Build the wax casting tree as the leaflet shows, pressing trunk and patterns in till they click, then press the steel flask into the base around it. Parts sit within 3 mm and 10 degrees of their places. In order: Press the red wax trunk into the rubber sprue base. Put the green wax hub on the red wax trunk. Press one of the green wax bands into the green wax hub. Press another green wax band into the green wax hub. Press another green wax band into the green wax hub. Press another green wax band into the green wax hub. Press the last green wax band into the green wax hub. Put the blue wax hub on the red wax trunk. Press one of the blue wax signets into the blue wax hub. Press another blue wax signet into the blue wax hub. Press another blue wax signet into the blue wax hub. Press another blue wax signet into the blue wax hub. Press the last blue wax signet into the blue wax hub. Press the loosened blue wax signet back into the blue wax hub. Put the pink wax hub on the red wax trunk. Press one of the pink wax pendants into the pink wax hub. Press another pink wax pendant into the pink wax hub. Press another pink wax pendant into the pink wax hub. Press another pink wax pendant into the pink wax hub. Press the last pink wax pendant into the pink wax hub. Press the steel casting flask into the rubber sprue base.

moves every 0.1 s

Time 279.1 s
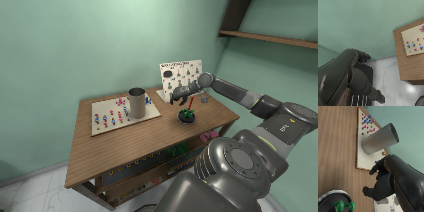C540 R534602375499596527400496509021t515521624i515572625m506544574r490540566l478539559e611559305 L431507269500600499575500434096t515512623i521394624m504394625r487393622l472396602e409501200 E451537

R479498520491518501500
R479499521490518502500
R480500522490518503500
R481500522491519503500
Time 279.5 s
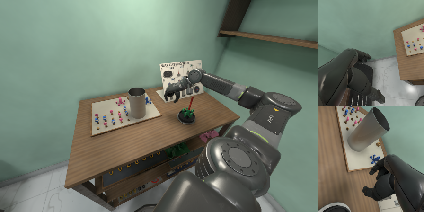C540 R526602384501599513406497533021t515521624i515572625m506544574r490540566l478539559e604557315 L431507269500600499575500434096t515512623i521394624m504394625r487393622l472396602e409501200 E451537

R481501521492518503500
R481501520492518504500
R481502520492518505500
R482503520492518506500
